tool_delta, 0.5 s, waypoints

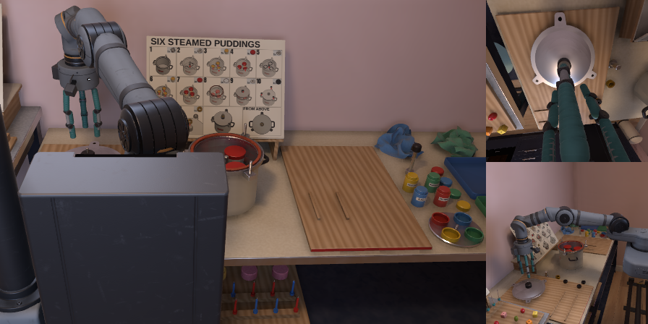R -396 720 1251, 0 100 -1, 72 1 70, 58. Base. Camera 864, 4 54 84, 100 -7 0

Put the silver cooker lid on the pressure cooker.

R511505539499501497500
